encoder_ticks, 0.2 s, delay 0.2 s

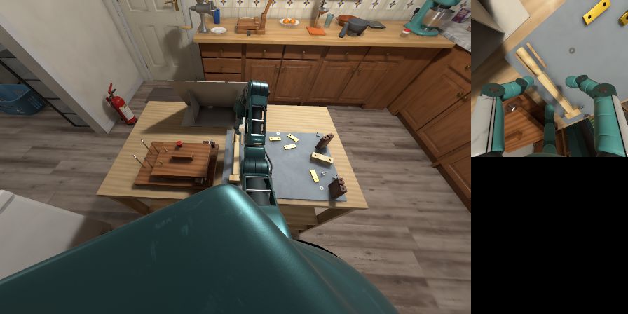R joints -61 50 77 16 -90 161, 332 522 150, 0 0 -100, -7 -100 0, 62, tips 0 -39 153, 34 20 152, -34 20 153. Torso joints 666. Base. Head 64 56. Camera 61 64 688, 25 50 -83, 90 -44 0
1351,2620,2928,2225,1023,3878,62,0,-39,153,34,20,152,-34,20,153,666,0,0,2048,2775,2686

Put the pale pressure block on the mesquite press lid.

1484,2615,2925,2211,1033,3894,61,0,-39,153,34,20,152,-33,19,153,666,0,0,2048,2775,2686
